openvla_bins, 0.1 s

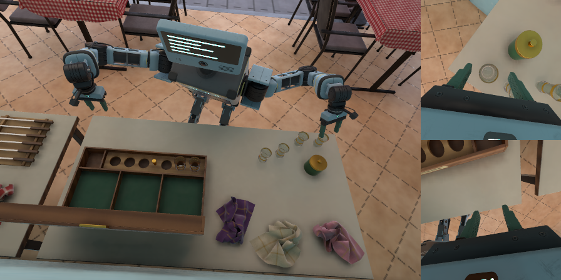R -503 -146 996, -6 50 87, -100 -7 -3, 50. L 586 -37 1089, 10 80 59, -93 29 -23, 81. Base. Camera 1022, 6 -50 -86

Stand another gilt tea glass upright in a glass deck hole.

128 128 128 128 128 128 115 128 129 130 128 128 128 188 128 128 128
